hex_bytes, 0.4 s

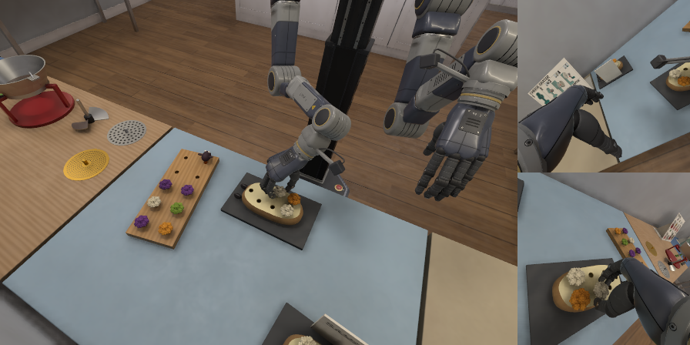R 73 589 411, 0 100 0, -95 0 -30, 31, tips 15 24 124, 24 70 125, 6 70 125, -10 43 56, -22 42 51. L 352 394 332, 0 100 0, 45 0 89, 96, tips 15 12 123, 21 -106 124, 4 -106 125, -13 -107 122, -28 -104 102. Base. Camera 663, 2 78 63, 100 -2 0

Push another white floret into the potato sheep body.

80280185F800800800D47800800800800800800800800800800800800800800800800800800800800800000800800800800800800800800800800800800800800800800800800
